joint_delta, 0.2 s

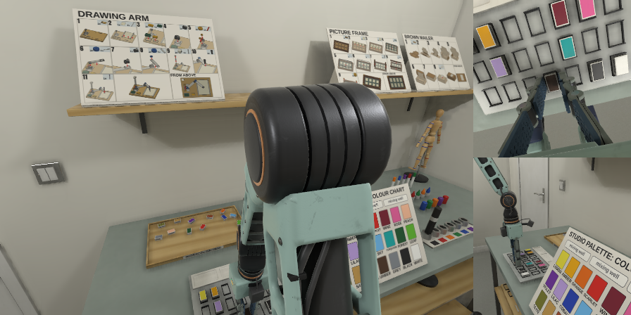R joints -3 13 -12 139 8 24 -16, 355 -48 39, 7 -1 -100, 0 -100 1, 24. Torso joints 344. Base. Camera 8 105 667, 87 -30 -39, -33 -95 0

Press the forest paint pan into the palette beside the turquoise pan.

R493484494490488525513500
